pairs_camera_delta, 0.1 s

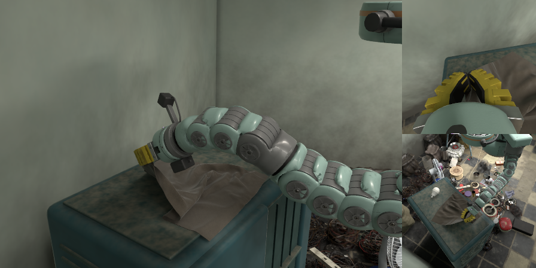R -114 42 761, -69 28 67, 61 -28 74, 2. Camera 427, 0 -94 -34

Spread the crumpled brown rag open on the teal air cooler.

position x=+12 y=-4 z=-4 rotation rx=-1.1 ry=+5.3 rz=+1.1 grip=+3
